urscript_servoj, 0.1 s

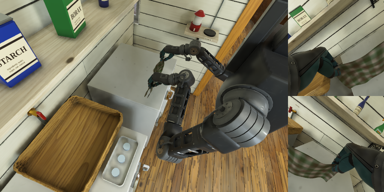R joints -16 16 -1 136 17 -59 0, 463 -217 213, 37 9 -93, 90 22 38, 0, tips 13 36 126, 22 51 126, 4 51 126, -13 47 121. L joints 16 14 -66 123 -37 -101 68, 408 10 199, 36 8 -93, -91 -21 -37, 0, tips 15 -35 125, 22 -50 126, 4 -49 127, -12 -47 122. Torso joints 502. Base. Camera 188 552 860, 26 -53 -80, -83 -54 9
servoj([-0.2790, 0.2851, -0.0122, 2.3671, 0.3027, -1.0216, 0.0002]) # right
rq_move(255) # right
set_thumb([0.013, 0.036, 0.126]) # right
set_index([0.022, 0.051, 0.126]) # right
set_middle([0.004, 0.051, 0.126]) # right
set_ring([-0.013, 0.047, 0.121]) # right
servoj([0.2850, 0.2511, -1.1456, 2.1451, -0.6507, -1.7645, 1.1807]) # left
rq_move(255) # left
set_thumb([0.015, -0.035, 0.125]) # left
set_index([0.022, -0.050, 0.126]) # left
set_middle([0.004, -0.049, 0.127]) # left
set_ring([-0.012, -0.047, 0.122]) # left
set_torso([0.502])
set_base([0.000, 0.000, 0.0000])

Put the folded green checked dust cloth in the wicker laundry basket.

servoj([-0.1334, 0.2522, -0.0851, 2.3716, 0.2412, -1.1862, 0.0500]) # right
set_thumb([0.016, 0.057, 0.119]) # right
set_index([0.020, 0.038, 0.120]) # right
set_middle([0.004, 0.045, 0.123]) # right
set_ring([-0.012, 0.046, 0.120]) # right
servoj([0.3111, 0.2758, -1.0540, 2.2181, -0.5644, -1.7880, 1.0986]) # left
set_thumb([0.016, -0.053, 0.119]) # left
set_index([0.020, -0.041, 0.122]) # left
set_middle([0.005, -0.042, 0.123]) # left
set_ring([-0.012, -0.048, 0.122]) # left
